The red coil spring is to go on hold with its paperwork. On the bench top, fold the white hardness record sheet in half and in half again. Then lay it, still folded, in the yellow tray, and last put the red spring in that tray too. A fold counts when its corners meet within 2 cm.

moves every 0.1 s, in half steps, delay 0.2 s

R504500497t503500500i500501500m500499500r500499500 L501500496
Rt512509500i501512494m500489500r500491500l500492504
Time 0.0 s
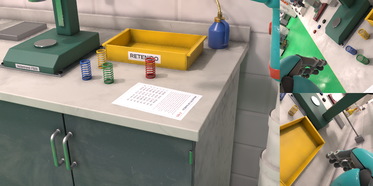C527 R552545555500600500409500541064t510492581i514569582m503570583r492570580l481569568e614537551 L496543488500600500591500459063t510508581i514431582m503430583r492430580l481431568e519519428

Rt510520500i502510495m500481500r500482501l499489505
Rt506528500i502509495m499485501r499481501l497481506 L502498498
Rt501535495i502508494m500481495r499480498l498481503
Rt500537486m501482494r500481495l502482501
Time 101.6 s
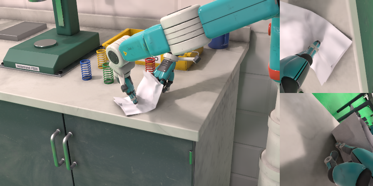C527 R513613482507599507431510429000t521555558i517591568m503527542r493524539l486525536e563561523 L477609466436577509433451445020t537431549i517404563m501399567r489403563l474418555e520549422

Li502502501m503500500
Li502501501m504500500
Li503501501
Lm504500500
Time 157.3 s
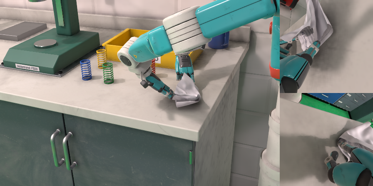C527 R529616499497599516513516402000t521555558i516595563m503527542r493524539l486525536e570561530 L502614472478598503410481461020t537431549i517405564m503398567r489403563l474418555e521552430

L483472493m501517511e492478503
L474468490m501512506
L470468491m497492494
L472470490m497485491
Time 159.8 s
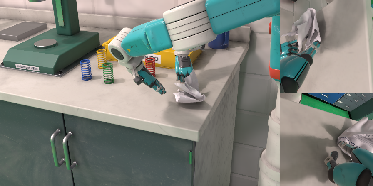C527 R528616499498599516513516402000t521555558i516596563m503527542r493524539l486525536e570561530 L496603456469595509418478447020t537431549i517405564m503399567r489403563l474418555e522544409

L504498499
hold
hold
hold
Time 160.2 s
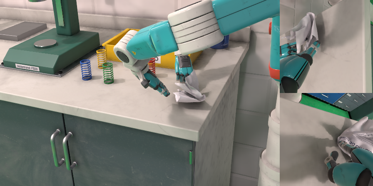C527 R528616499498599516513516402000t521555558i516596563m503527542r493524539l486525536e570561530 L497603455469595509419478446020t537431549i517405564m503399567r489403563l474418555e522543408

hold
L500500502
hold
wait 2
L520492501502500502500
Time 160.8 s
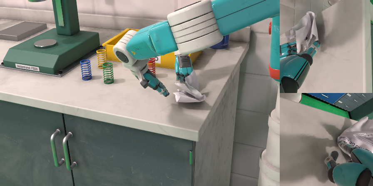C527 R528616499498599516513516402000t521555558i516596563m503527542r493524539l486525536e570561530 L497603455469595509419478446020t537431549i517405564m503399567r489403563l474418555e522544408

L537488502505502503500
L547492504e505488483
L547500504
L537512504
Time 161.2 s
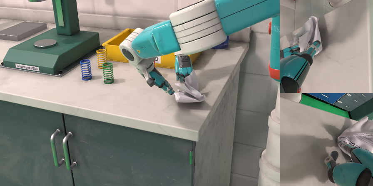C527 R528616499498599516513516402000t521555558i516596563m503527542r493524539l486525536e570561530 L503602456468594511419478446020t537431549i517405564m503399567r489403563l474418555e524542405

L527526502
L514530498
L503526495
L499522494
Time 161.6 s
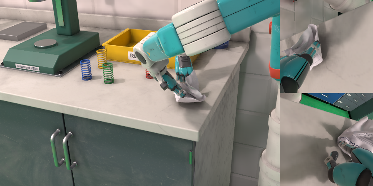C527 R528616499498599516513516402000t521555558i516596563m503527542r493524539l486525536e570561530 L508606456468594511419478446020t537431549i517405564m503399567r489403563l474418555e524543404

L499522494
L499520494
L499520494
L501520494
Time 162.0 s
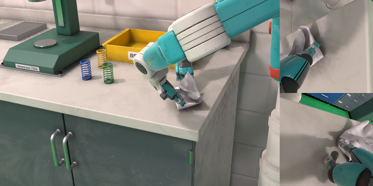C527 R528616499498599516513516402000t521555558i516596563m503527542r493524539l486525536e570561530 L507612455468594511419478446020t537431549i517405564m503399567r489403563l474418555e524546405

L501520494
hold
L502506500i502502502
Lm502503503
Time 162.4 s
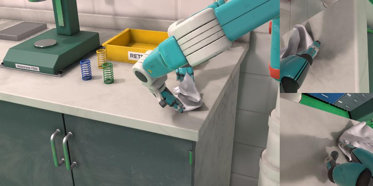C527 R529616499498599516513516402000t521555558i516596563m503527542r493524539l486525536e570561530 L507614454469594511419479446021t537431549i516403561m501397565r489403563l474418555e525548406

Li503503503m503503504
hold
Li503504504m503504505
Li503504504
R504500499 L502504500i503504504m504505506
R504496497 Li503504505
R503492495 Li503504505m504505506
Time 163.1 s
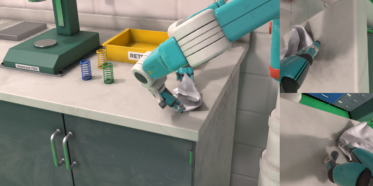C527 R529616499498599516513516402000t521555558i516595563m503527542r493524539l486525536e570561530 L507614454469594512418480446021t537431549i517404562m502397565r489403563l474418555e525548406

R501490496 Lm504506506
R497490494 L502506500i503505505m504506507
R495492495 Li503505505
R495494497 Li503505506m504507507
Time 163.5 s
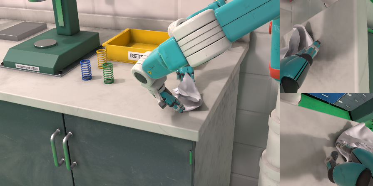C527 R528614498497598517513517402000t521555558i517592568m503527542r493524539l486525536e570561530 L507614454469594512418480446021t537431549i517404562m502397565r489403563l474418555e525548406

Lm504507507
hold
Li503506506m504508508
Li503505505
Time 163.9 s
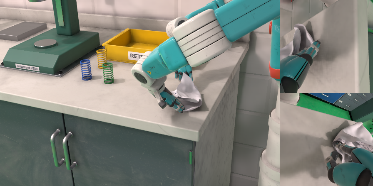C527 R527613497497598517513518402000t521555558i517591568m503527542r493524539l486525536e569560529 L507614454470595512418481446021t537431549i518404563m503398566r489403563l474418555e525548406

Li503506505m504508508
Li503506506
R502498500 Lm504508508
R499496506
R494494511 Lm504509508
R482492515 Lm504509509
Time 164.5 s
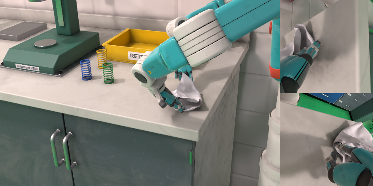C527 R527613497497598517513518402000t521555558i517591568m503527542r493524539l486525536e569560529 L507614454470595512418481446020t537431549i518405563m503398566r489403563l474418555e525548406

R472492513
R460494504
R453496497
R452496494 Li502506506
